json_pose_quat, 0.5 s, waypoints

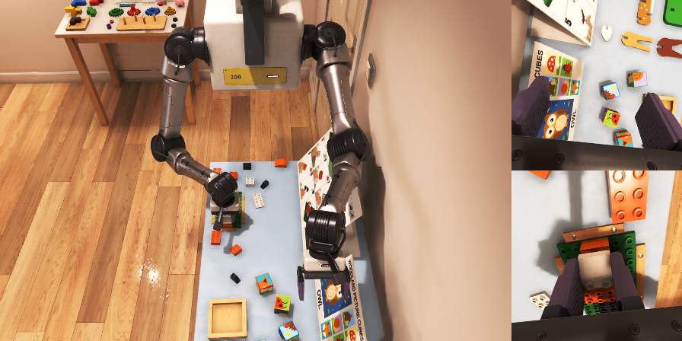R 405 -109 54, 0 0 -100, 0 -100 0, 30. L 794 162 307, 57 0 -82, 0 -100 0, 94. Base. Camera 1211 20 1285, -64 -2 -77, 0 100 -2
{"right": {"position": [0.405, -0.109, 0.054], "rotation": [0.001, -1.000, -0.002, -0.001], "gripper": 0.030}, "left": {"position": [0.794, 0.162, 0.307], "rotation": [0.000, 0.955, -0.001, 0.296], "gripper": 0.094}, "base": [0.000, 0.000, 0.000]}

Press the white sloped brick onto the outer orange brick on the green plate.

{"right": {"position": [0.405, -0.109, 0.049], "rotation": [0.001, -1.000, -0.004, -0.001], "gripper": 0.000}, "left": {"rotation": [-0.001, 0.957, -0.002, 0.291]}}
